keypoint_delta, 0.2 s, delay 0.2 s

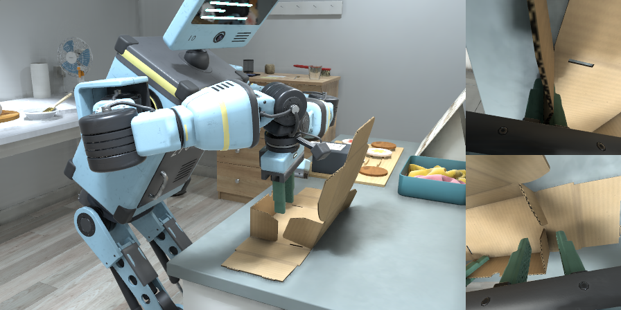R 106 340 876, 7 99 15, -46 16 -87, 35. L 121 429 1091, -15 94 -31, 89 0 -46, 3. Base. Camera 447, 0 27 96, 100 -1 0

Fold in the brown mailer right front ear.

R533494517488513474479495457 L500504500495500502503500498 B500500500
